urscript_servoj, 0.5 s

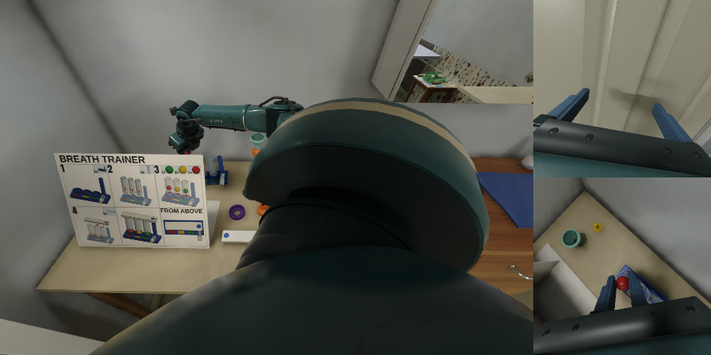R joints 55 56 -60 63 -113 55 14, 600 -490 144, 45 -6 -89, -15 -99 -1, 22. L joints 4 60 69 141 -118 91 25, 319 466 609, 96 27 -7, 27 -96 0, 110. Torso joints 506. Base. Head -65 46. Camera 65 -72 635, 30 -63 -72, -90 -43 0
servoj([0.9564, 0.9739, -1.0451, 1.0991, -1.9688, 0.9620, 0.2498]) # right
rq_move(205) # right
servoj([0.0780, 1.0548, 1.2072, 2.4678, -2.0540, 1.5960, 0.4317]) # left
rq_move(0) # left
set_torso([0.506])
set_base([0.000, 0.000, 0.0000])
set_head([-1.1268, 0.8003])

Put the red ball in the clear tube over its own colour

servoj([0.9568, 0.9473, -1.0551, 1.0604, -1.9849, 0.9432, 0.2391]) # right
rq_move(253) # right
set_base([0.000, 0.000, -0.0002])
